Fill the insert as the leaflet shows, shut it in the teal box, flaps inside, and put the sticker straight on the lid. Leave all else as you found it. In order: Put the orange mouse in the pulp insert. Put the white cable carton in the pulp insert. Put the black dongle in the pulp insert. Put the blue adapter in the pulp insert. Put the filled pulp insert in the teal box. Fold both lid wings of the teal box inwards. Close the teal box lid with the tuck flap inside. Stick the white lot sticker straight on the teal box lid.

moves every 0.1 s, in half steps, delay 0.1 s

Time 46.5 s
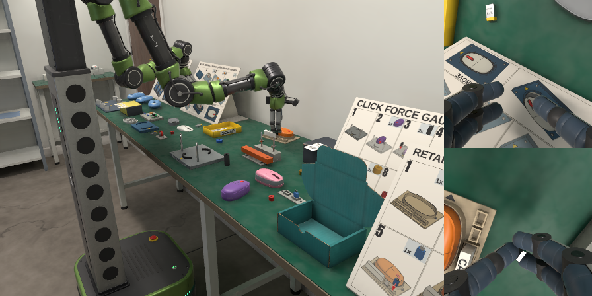C520 R551604590500600500463500407000t500492645i512504646m488506647e460554557 L458589714535588467437548561028t500523645i512478646m488478646e391556663

R499498502500498500500
R506498516500494500500
R514500533500486500500
R524502556500478500500
R532504573500472500500
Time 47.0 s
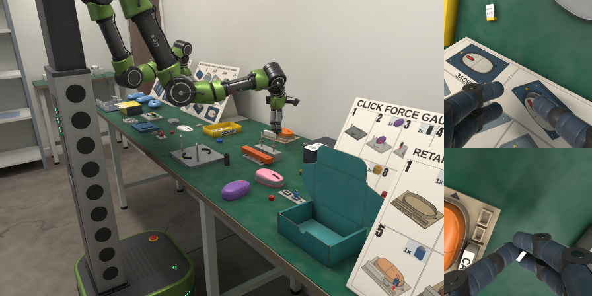C520 R552605593499600500466500406000t500492645i512504646m488506647e461554558 L458589714535588467437548561028t500523645i512478646m488478646e391556663

R530518568500476500500
R522532551500482500500
R509542527
R501542511m500496498
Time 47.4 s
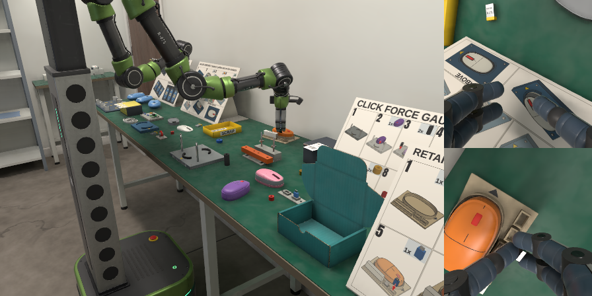C520 R557607603499600500479500402000t500492645i512504646m488506647e470550563 L458590714535588467437548561028t500523645i512478646m488478646e391556663

R499536502
R498528499501498498500
R500518500
hold
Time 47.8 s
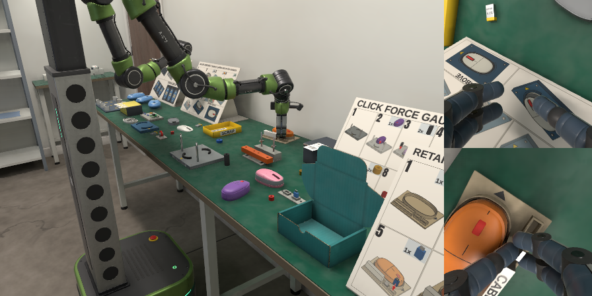C520 R558614605499600500481500402000t500492645i512504646m488506646e472549563 L458589714535588467437548561028t500523645i512478646m488478646e391556663

hold
hold
R499504498
R499504496t500500501m500499500
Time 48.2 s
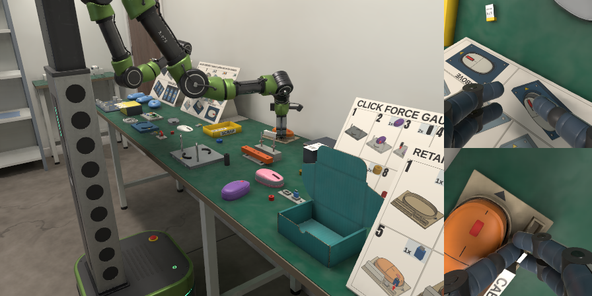C520 R558614605500600500481500402000t500493645i512504646m488506646e472549563 L458589714535588467437548561028t500523645i512478646m488478646e391556663

Rt500499500i500501500m500501500
R499502496t500497500i500502500m500502500
R499486496t500496500i500504500m500503500
R500464494
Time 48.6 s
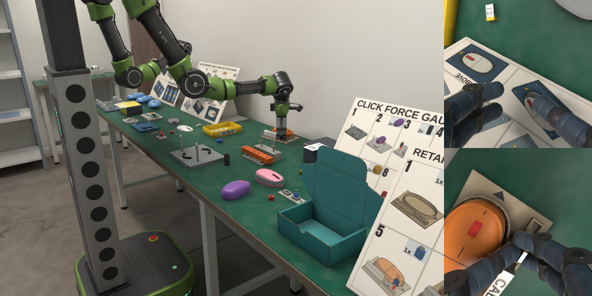C520 R558615605500600500481500402000t500493644i512505646m488508647e472549563 L458589714535588467437548561028t500523645i512478646m488478646e391556663

R500440477500502500500t500497500
R502430455500504500500t500498500i500504500m500501500
R507436419499508502500i500503501m500501500
R511452389499512502500t500499501i500503501
